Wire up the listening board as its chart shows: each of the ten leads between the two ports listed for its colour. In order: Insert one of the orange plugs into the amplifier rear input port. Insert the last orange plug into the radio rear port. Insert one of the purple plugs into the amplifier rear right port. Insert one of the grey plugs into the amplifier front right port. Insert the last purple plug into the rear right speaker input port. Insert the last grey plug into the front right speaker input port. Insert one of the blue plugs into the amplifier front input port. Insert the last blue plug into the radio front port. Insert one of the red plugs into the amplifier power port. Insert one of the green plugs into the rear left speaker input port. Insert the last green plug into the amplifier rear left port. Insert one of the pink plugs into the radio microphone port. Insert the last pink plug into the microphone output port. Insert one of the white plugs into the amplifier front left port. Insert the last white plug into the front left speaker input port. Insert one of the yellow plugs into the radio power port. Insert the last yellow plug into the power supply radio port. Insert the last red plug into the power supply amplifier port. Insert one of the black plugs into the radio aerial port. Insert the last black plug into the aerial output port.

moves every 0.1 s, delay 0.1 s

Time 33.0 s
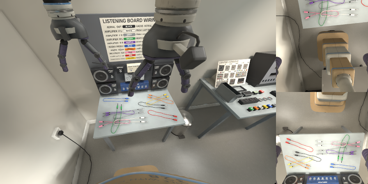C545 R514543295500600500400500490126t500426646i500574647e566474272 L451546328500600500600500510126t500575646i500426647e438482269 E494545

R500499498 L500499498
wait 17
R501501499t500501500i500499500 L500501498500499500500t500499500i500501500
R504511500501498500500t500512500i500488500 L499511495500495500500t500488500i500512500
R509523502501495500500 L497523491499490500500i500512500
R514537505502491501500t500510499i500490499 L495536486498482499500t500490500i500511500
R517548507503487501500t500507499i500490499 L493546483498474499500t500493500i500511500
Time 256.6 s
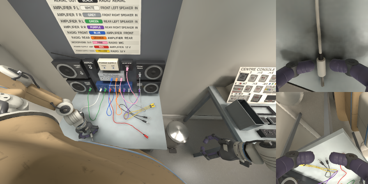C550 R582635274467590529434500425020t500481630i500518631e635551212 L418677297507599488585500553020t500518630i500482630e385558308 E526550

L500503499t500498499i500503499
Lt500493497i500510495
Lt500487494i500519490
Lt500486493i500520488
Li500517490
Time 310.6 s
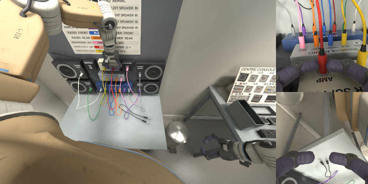C550 R582635274467590529434500425020t500481630i500518631e634551212 L458598378491599509401490503010t500514630i500487630e433512331 E526550

L506486465498509499500t500510500i500489500
L512490456496517498500t500518504i500477508
L518494449495525498500t500520511i500474514
L524498446496530498500t500518513
L529504446496534498500i500491506
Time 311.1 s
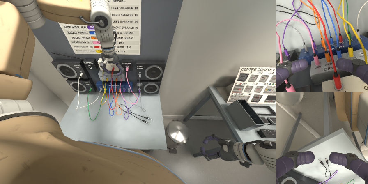C550 R581635273467590529434500425020t500481630i500518631e634551212 L464593360495600507404493527049t500532635i500466639e424507327 E526550

L532510449496537497500e512498501
L534517453497538497500
L535523457497538498500
L535528460497536499500t500501500
L534532462498534499500
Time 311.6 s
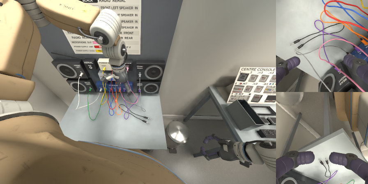C550 R581635274467590529434500425020t500481630i500518631e634551212 L482600334501600504443498582069t500542644i500457645e432507329 E526550

L532536463499532498500
L529539465500530497500e541525503
L526544468500529496500e539531501
L523548472500527495500e533537500
L519551478499524495500
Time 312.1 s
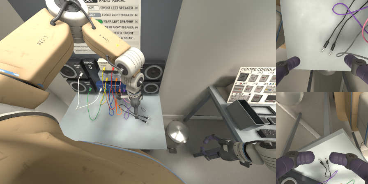C550 R581635273467590529434500425020t500481630i500518631e634551212 L499622314505600500500500600070t500543644i500457645e454520331 E526550

L515555483499523495500
L511558492500521495500e508553498
L508558500500518496500e498557497
L504551510500513497500e493550495
L501543517500508498500e491542494
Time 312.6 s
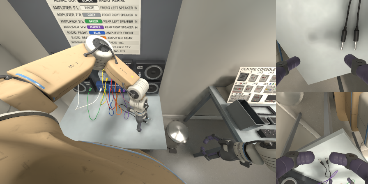C550 R581635274467590529434500425020t500481630i500518631e634551212 L508655308511599494542501591070t500543644i500457645e462551329 E526550

L499529517e493527495
L497518514501501499500
L498508508
hold
hold
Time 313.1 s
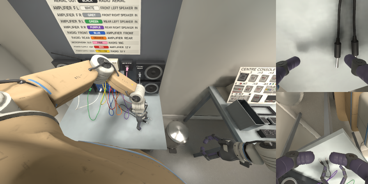C550 R581635273467590529434500425020t500481630i500518631e634551212 L508667314512599493547500588070t500543644i500457645e460559327 E526550

hold
hold
hold
L498499501
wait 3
L501498500495500503500
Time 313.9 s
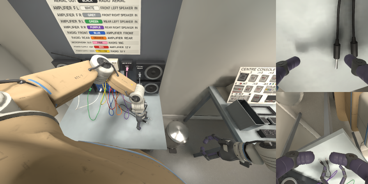C550 R581635273467590529434500425020t500481630i500518631e634551212 L508667315512599494547500588070t500543644i500457645e460559328 E526550

L502498501490499505500
L502497502488499506500
L502498501489499505500
L501502501493499503500
L499507500
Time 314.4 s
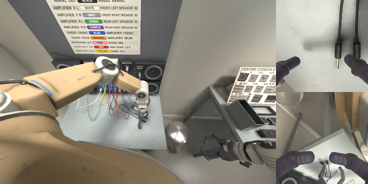C550 R581635273467590529434500425020t500481630i500518631e634551212 L509666315504597478545518588070t500543644i500457645e466560325 E526550

L499511499
L499512499t500497496i500503496
L499508499t500495500i500507500
L498505498t500498498i500504494
L498504498t500496494i500503494
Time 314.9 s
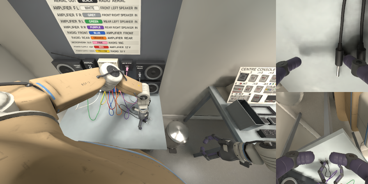C550 R581635273467590529434500425020t500481630i500518631e634551212 L509672315503597475544521587063t500541642i500461643e469564322 E526550

L498505497t500494498i500507499
L498506497t500486496i500518496
L498506496t500486497i500521495
L497507495t500483494i500524490
L498505496t500487494i500519486
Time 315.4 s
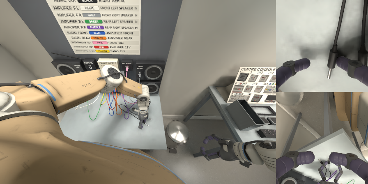C550 R581635274467590529434500425020t500481630i500518631e634551212 L509675315504597476544520587032t500527636i500478636e469566321 E526550

Lt500512497i500485497
L498499499t500515495i500477501
Lt500514498i500478503
Lt500501499i500494501
Lt500498502
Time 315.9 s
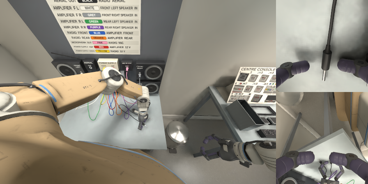C550 R581635273467590529434500425020t500481630i500518631e634551212 L509676314503597476544520587043t500531629i500472630e470568320 E526550

L498499499t500496500
Lt500498500
hold
hold
L499499499502500499500t500499499i500503499
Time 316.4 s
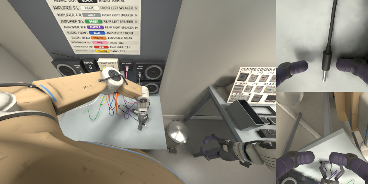C550 R581635273467590529434500425020t500481630i500518631e634551212 L509676314503597476544520587040t500528630i500472631e469568320 E526550

L499500499504500498500t500495498i500509497
L497500500506500497500t500495500i500505500
L494500501508500496500i500503501
L494499503508500495500t500498501i500503501
L498500505508500495500t500498501i500504501e487503504
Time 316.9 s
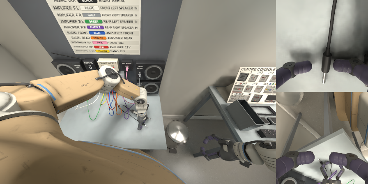C550 R581635273467590529434500425020t500481630i500518631e634551212 L508677315507599484545511589029t500523629i500478630e465567322 E526550

L500500505507500496500t500497500e491506501
Lt500500499i500501500
Lt500497498i500506497
Lt500498500i500500499
Lt500498500i500503499
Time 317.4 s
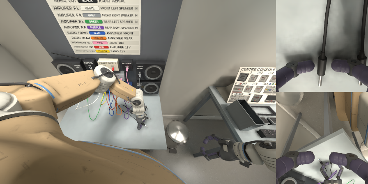C550 R581635273467590529434500425020t500481630i500518631e634551212 L508677317512599493545500589022t500521629i500482630e461568323 E526550

L499500499t500500501i500500501
L499504500t500497499i500506498
L499505500501499500500t500496501i500503501
L499502499t500496501i500503501
Lt500497502i500502502
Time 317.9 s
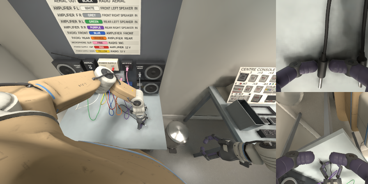C550 R581635274467590529434500425020t500481630i500518631e634551212 L509678317513599494545500589013t500517628i500487628e461569323 E526550

Lt500502502i500500502
Lt500497499i500507497
Lt500491495i500516491
Lt500486491i500521485
Lt500487492i500519487
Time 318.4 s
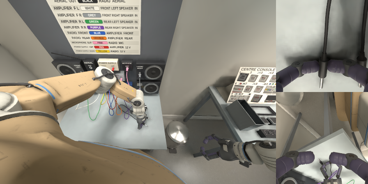C550 R581635274467590529434500425020t500481630i500518631e634551212 L509679317513599494545499589007t500514628i500490628e461569323 E526550

Lt500486493i500520487
Li500520488
L498498498
L499493497i500521487
L501485494
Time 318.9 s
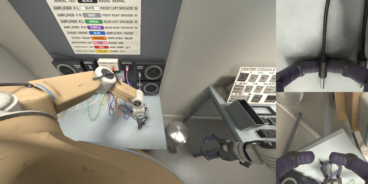C550 R581635274467590529434500425020t500481630i500518631e634551212 L509678317512599494545500589006t500513628i500490628e461569323 E526550

L502476491t500490494i500517489
L502477492t500494497i500512493
L501488496i500511494
Lt500495498i500510495
Lt500494497i500509495
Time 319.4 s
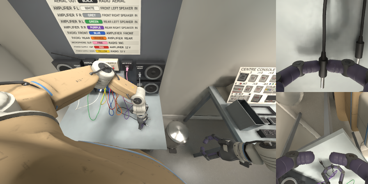C550 R581635274467590529434500425020t500481630i500518631e634551212 L510670314513599494545499589007t500514629i500490629e460564326 E526550

hold
L500492497
L504481494500498500500
L510468491500495501500
L514455488499493502500t500493496i500510494
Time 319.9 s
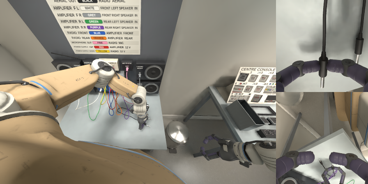C550 R581635273467590529434500425020t500481630i500518631e634551212 L511666312513599494544499590007t500514629i500490629e461562326 E526550

L516445487499492501500t500491495i500513492
L514442488500491501500t500490493i500515490e514465503
L513441491500490502500t500488492i500517488
L512441494500489502500t500487492i500519487
Re500499502 L510439497500488501500t500486491i500521485e510456498
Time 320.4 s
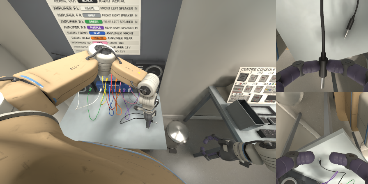C550 R581635273467590529434500425020t500481630i500518631e634551212 L519638307512599497529500596006t500513629i500490629e466546328 E526550

L507440499499488501500e509447494
L506439500499488502500t500485491i500523484e505444492
L505440501499489502500e502446488
L503440502500490501500e498451487
L501438503500490501500e494451484
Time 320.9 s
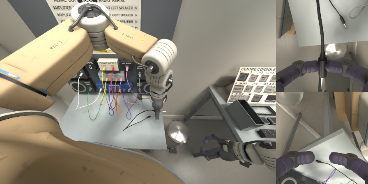C550 R581635273467590529434500425020t500481630i500518631e634551212 L524606307511599499507500600006t500512629i500490629e469519325 E526550

L499439504499490501500e492453481
L496440504499490502500e490454477
L494439504499489502500e489455473
L492440503499489502500e490459470
L491445502499491503500e492464468
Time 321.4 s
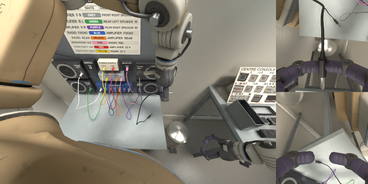C550 R581635274467590529434500425020t500481630i500518631e634551212 L523573310509600501487500599006t500512629i500490630e463493314 E526550

L492456502499493503500e497474472
L489468500499493502500e497484481
L482476496499491502500e491486486
L476482492499489503500t500487492i500522485e486487489
L472487490499488504500t500488493i500521486e485490493
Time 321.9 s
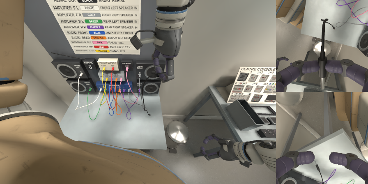C550 R581635274467590529434500425020t500481630i500518631e634551213 L517552310505600501471501596006t500512629i500490630e457479302 E526550

L471492490499488504500i500522485e484493496
L472497490498489504500t500486491i500524483e482494497
L471500491498489504500e481497500
L470501493498489503500e481500504
L469502495498488503500
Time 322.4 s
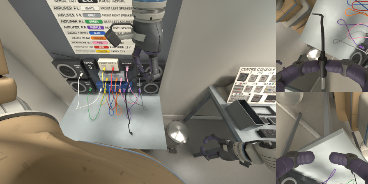C550 R581635274467590529434500425020t500481630i500518631e634551213 L503549305498600499451500587006t500512629i500490630e446475300 E526550

L469502497498487503500
L476501499498490502500
L488499499
Lt500487492i500522484
L499499499500500501500t500490495i500517489
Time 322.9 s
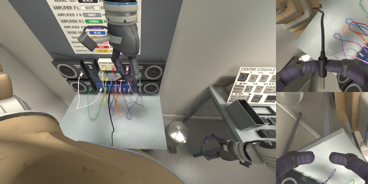C550 R582635274467590529434500425020t500481630i500518631e635551212 L491550304496600495436501577006t500512629i500490630e437476303 E526550

Lt500494497i500512493
hold
hold
hold
hold
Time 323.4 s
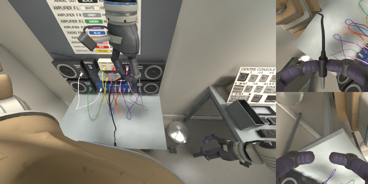C550 R581635274467590529434500425020t500481630i500518631e634551212 L490550304495600495436500577007t500513630i500490630e437476303 E526550

hold
hold
hold
hold
hold
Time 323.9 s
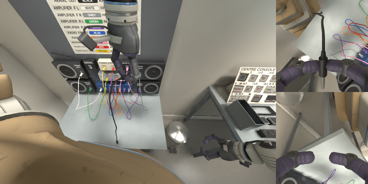C550 R581635274467590529434500425020t500481630i500518631e634551212 L490550304495600495436500577007t500513630i500490630e437476303 E526550

hold
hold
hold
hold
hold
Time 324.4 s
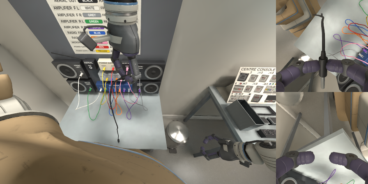C550 R581635274467590529434500425020t500481630i500518631e634551212 L490550304495600495436500577007t500513630i500490630e437476303 E526550

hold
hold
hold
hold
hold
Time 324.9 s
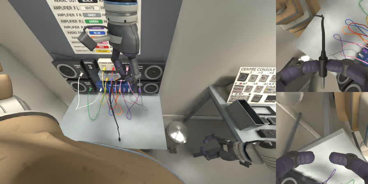C550 R581635274467590529434500425020t500481630i500518631e634551212 L490550304495600495436500577007t500513630i500490630e437476303 E526550

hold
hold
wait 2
L494501510500496500500e497500500
L488504522501492499500e492499499
L480511533502489498500e483505506
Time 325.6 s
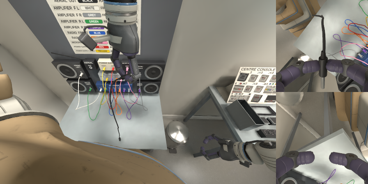C550 R581635274467590529434500425020t500481630i500518631e634551213 L490550306495600495434500575007t500513630i500490630e436476303 E526550

L473520538502487497500t500491495i500514491e477514515
L467530534501487496500t500489493i500516489e468522521
L465536527500489495500t500488492i500518487e461527521
L465538522500491494500t500487491i500520485e459533520
L465539520500493494500t500485491i500522484
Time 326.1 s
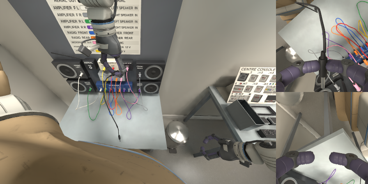C550 R581635274467590529434500425020t500481630i500518631e634551212 L476563324502600495419505559006t500513629i500490630e420485311 E526550

L465539521499495493500t500485490i500523482
L464538523498496493500t500485491
L462535524498496493500
L460534525498495492500
L459530525499493492500e465542492
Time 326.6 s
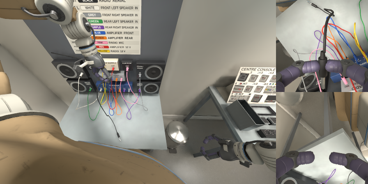C550 R582635274467590529434500425020t500481630i500518631e635551212 L457585336516598492415518550006t500512629i500490630e398506315 E526550

L457529525499491491500
L458530524499489491500
L461533524499486491500e481535489
L469539524500480492500e487533491
L478543524501475494500e489526492
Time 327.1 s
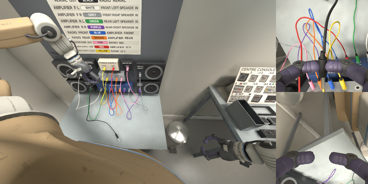C550 R582635274467590529434500425020t500481630i500518631e635551212 L436602350535593493412536533006t500512629i500490630e383527310 E526550

L491537526502476494500e499517498
L503527528502481494500
L509517525501488495500
L510509519501494496500
L507502509501497497500
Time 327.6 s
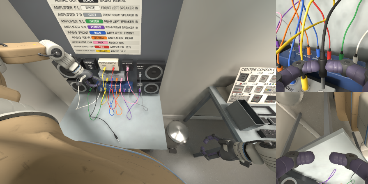C550 R582635274467590529434500425020t500481630i500518631e635551212 L433622365546589507411546499006t500512629i500490630e385536312 E526550

L503498502t500487492i500522484
Lt500489493i500520486
Lt500492496i500515490
Lt500494497i500512492
hold
